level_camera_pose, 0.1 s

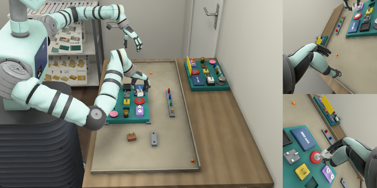R -15 770 1083, -5 100 -5, 96 6 26, 23, tips 13 21 104, 17 56 106, 3 57 105. L -57 724 1413, 0 100 0, -86 0 51, 65, tips 13 0 104, 18 -78 105, 3 -77 105. Base. Camera 1670, -1 59 81, 100 1 0
R496693521495600495596506526023t500500500i500500500m500500500 L486681603500600500414500551065t500500500i500500500m500500500 B500500500

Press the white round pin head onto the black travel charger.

R490691531495600494598506517008t502520494i500486496m500494498
